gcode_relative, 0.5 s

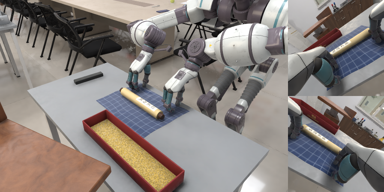R 698 -160 801, 1 0 -100, 100 0 1, 27, tips 21 34 153, 30 81 155, 6 82 154. L 696 62 800, 0 0 -100, -100 0 0, 29, tips 21 -33 153, 30 -83 155, 6 -82 154. Base. Camera 1302 581 1363, -54 -64 -55, -76 65 -2

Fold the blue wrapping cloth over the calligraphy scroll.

T1 G91 G1 X-7.1 Y-0.1 Z0.1 A0.0 B0.0 C0.0 S11.7
T1 M100 (thumb) 0.2 5.2 0.0
T1 M100 (index) -0.1 -6.1 -0.8
T1 M100 (middle) 0.0 -6.1 0.0
T2 G91 G1 X-7.1 Y-1.2 Z0.3 A0.0 B0.0 C0.0 S14.8
T2 M100 (thumb) 0.7 -3.9 -0.2
T2 M100 (index) -0.1 6.4 -0.5
T2 M100 (middle) 0.0 6.1 0.1
